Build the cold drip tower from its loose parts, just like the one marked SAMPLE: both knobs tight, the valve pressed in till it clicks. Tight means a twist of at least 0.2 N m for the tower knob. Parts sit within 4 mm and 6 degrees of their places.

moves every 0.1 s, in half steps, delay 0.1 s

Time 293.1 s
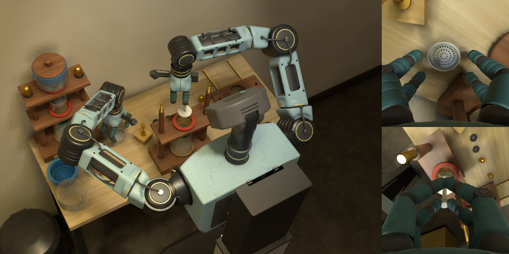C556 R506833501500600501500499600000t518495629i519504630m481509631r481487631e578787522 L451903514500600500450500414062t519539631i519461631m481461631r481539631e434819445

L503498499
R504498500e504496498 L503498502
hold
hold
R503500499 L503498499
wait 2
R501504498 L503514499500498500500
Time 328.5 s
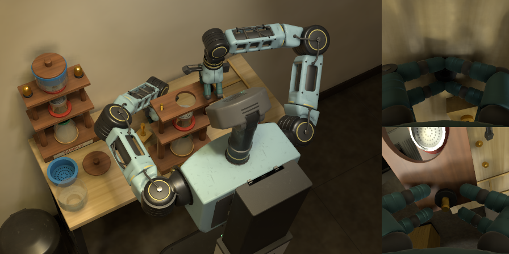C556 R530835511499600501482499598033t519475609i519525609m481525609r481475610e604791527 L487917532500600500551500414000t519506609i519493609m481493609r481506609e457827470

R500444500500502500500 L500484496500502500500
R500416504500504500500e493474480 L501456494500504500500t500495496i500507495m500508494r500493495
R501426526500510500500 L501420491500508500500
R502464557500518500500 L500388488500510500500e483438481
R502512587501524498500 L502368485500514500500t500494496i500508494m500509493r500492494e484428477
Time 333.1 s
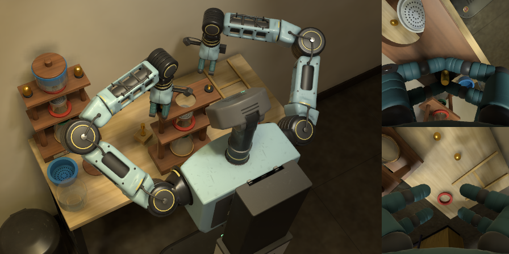C556 R530851548500600500517500599033t519475609i519525609m481525609r481475610e605801533 L493835490500600501483501401000t519505609i519494609m481494609r481506608e441792435

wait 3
L501502498
hold
hold
R488520497t500499501i500501501m500501501r500499501 Lt500496496i500507494m500507494r500494494
R473544496 Lt500506499i500497498m500497498r500503498
R456578495 Lt500513500i500486500m500485500r500515500
R446604494 L499496497t500516501i500482501m500481501r500518501
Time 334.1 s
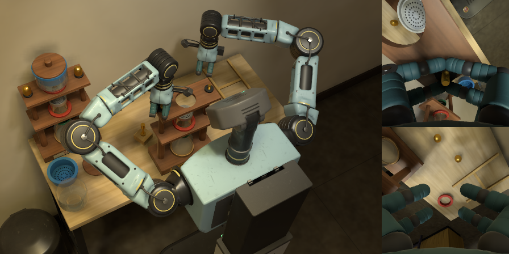C556 R528855548500600500517500598035t519475610i519525610m481525610r481474610e604802533 L493836490500600501483501401000t519508608i519493607m481493608r481508607e441792435

R442622492 L499476497t500514502i500485502r500515502
R441630491e437544517 L499454495t500508501
R441634491e432546514 L493430484e511478485
R442634492 L484420468500496500500
R442634492 L465442438500492500500
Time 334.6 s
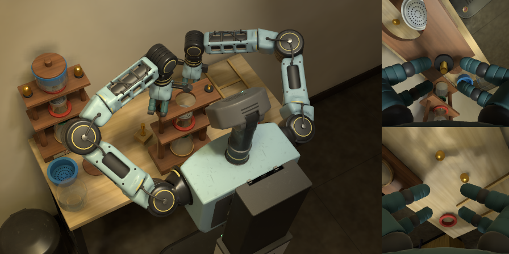C556 R517878547501600500517500598035t519474610i519525610m481525610r481474610e592809536 L492829490500600501483501401032t519524610i519476609m481475609r481524609e442790434

R442632492 L448478410500486500500
R447620492 L436512388497484501500
R456602493e440554495 L430530378497484501500e447554384
R469568494 L431540376497484501500e453566378
L433544380497484501500e463576377
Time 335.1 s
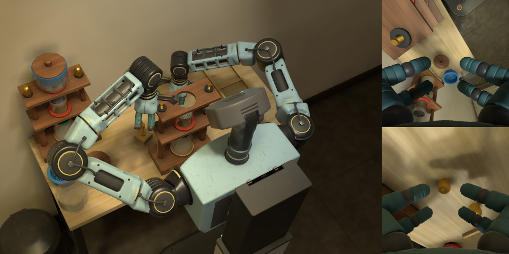C556 R506902546501600500517500599035t519474610i519525610m481525610r481474610e579821537 L481826472500600501492501400033t519524610i519476609m481475609r481525609e435794418

L441542391497486501500
R500504500 L449534408497488501500
L467524437
hold
hold
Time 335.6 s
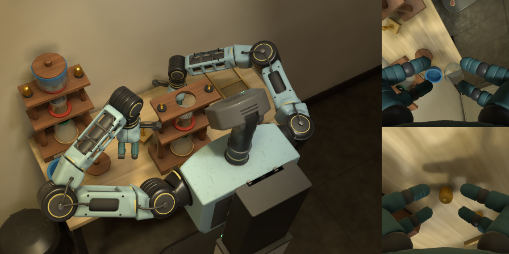C556 R505905546500600500517500599035t519474610i519525610m481525610r481474610e576823537 L470833454500600501500501400033t519524610i519476609m481475609r481525609e430808397

hold
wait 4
L503498499
R504498500 L504498500
hold
hold
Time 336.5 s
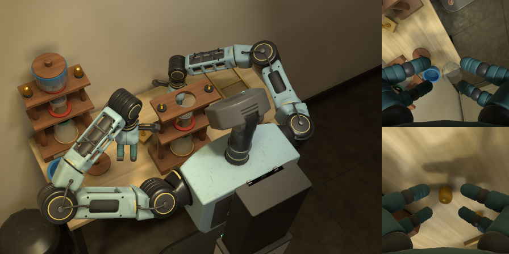C556 R505905546500600500517500599035t519474610i519525610m481525610r481474610e576823537 L470834453500600500500500400033t519524610i519476609m481475609r481525609e430809396

hold
hold
R501514498
R501530498
R501544498
R503548499
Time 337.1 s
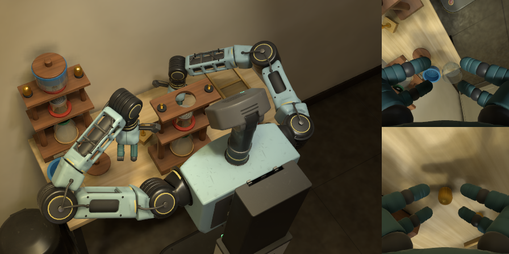C556 R505907546500600500517500599035t519474610i519525610m481525610r481474610e576824537 L470834453500600500500500400033t519524610i519476609m481475609r481525609e430809396

R503550499
R503546499
R503532499
R501518498
hold
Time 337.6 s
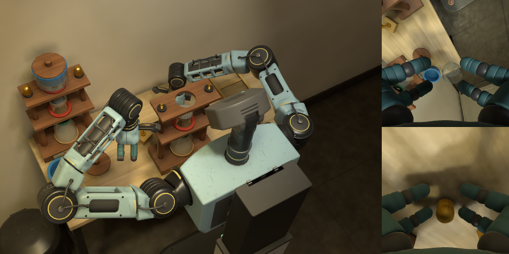C556 R505915546501600500517500599035t519474610i519525610m481525610r481474610e574829537 L470834453500600500500500400033t519524610i519476609m481475609r481525609e430809396

hold
hold
hold
Rt500509499i500491499m500491499r500510499 L503498499
Rt500504498i500494497m500494497r500506497
Rt500501499i500499499m500499499r500501499
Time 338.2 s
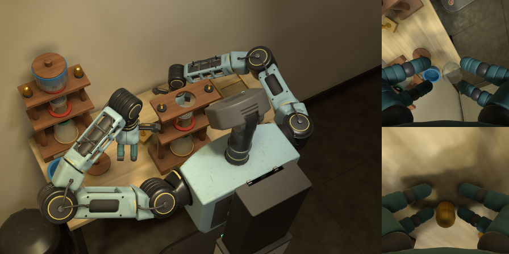C556 R505917546500600500517500599027t519479610i519522610m481522610r481478610e574830537 L470834453500600500500500400033t519524610i519476609m481475609r481525609e430809396

Rt500502499i500497498m500497498r500503498
R503498499t500509495i500488493m500488493r500512493
Rt500514491i500480486m500480486r500520486
Rt500513490i500481485m500479483r500521483
Rt500507495i500492495m500483487r500517487
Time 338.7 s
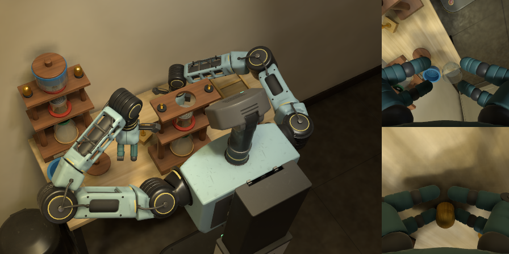C556 R505917546500600500517500599008t519486606i519510603m481518608r481483608e574830537 L470833453500600500500500400033t519524610i519476609m481475609r481525609e430809396

Rt500494504i500512509m500499502r500501502
hold
Rm500498502
Rm500496500r500503500
R503488499r500504499
